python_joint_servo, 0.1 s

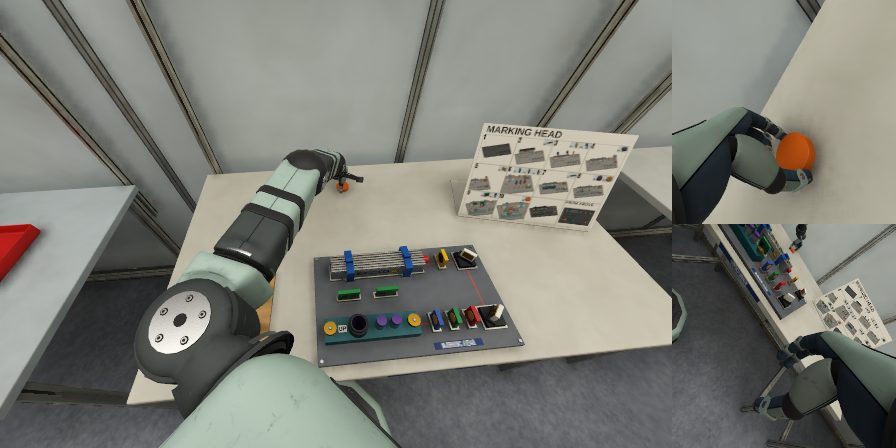R joints 149 36 -66 97 -69 -42 -80, 322 -484 183, 0 0 -100, 57 82 0, 51, tips 12 8 104, 20 71 105, 5 71 105, -8 34 56. L joints 94 22 -10 43 -2 -14 12, 657 478 13, 0 0 -100, -87 -50 0, 26, tips 13 -12 105, 13 -64 105, 5 -37 56, -8 -34 50. Torso joints 777. Base. Head 40 52. Camera 112 48 654, 47 40 -79, 64 -76 0
right.servo_j([2.597, 0.626, -1.160, 1.689, -1.204, -0.730, -1.402])
right.gripper.move(0.051)
right.move_thumb(0.012, 0.008, 0.104)
right.move_index(0.020, 0.071, 0.105)
right.move_middle(0.005, 0.071, 0.105)
right.move_ring(-0.008, 0.034, 0.056)
left.servo_j([1.648, 0.378, -0.179, 0.754, -0.040, -0.246, 0.206])
left.gripper.move(0.026)
left.move_thumb(0.013, -0.012, 0.105)
left.move_index(0.013, -0.064, 0.105)
left.move_middle(0.005, -0.037, 0.056)
left.move_ring(-0.008, -0.034, 0.050)
torso.move(0.777)
base.move(0.000, 0.000, 0.000)
head.move(0.700, 0.901)

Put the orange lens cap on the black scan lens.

right.move_thumb(0.012, 0.007, 0.105)
left.servo_j([1.687, 0.376, -0.188, 0.791, -0.038, -0.245, 0.200])
left.gripper.move(0.011)
left.move_thumb(0.014, -0.027, 0.103)
left.move_index(0.015, -0.049, 0.102)
left.move_middle(0.005, -0.037, 0.054)
left.move_ring(-0.008, -0.035, 0.048)
